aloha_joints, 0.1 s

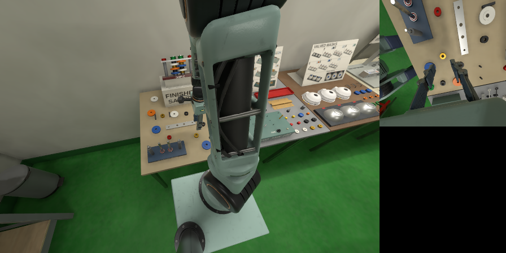R joints -30 17 -35 132 16 36 72, 369 -13 144, -1 0 -100, 100 0 -1, 48. Torso joints 380. Base. Camera -11 119 704, 54 -13 -83, -23 -97 0
[-0.519, 0.290, -0.612, 2.310, 0.287, 0.622, 1.259, 0.35, 0.380, 0.000, 0.000, 0.000]

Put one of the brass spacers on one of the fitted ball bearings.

[-0.482, 0.338, -0.576, 2.320, 0.341, 0.574, 1.211, 0.35, 0.380, 0.000, 0.000, 0.000]
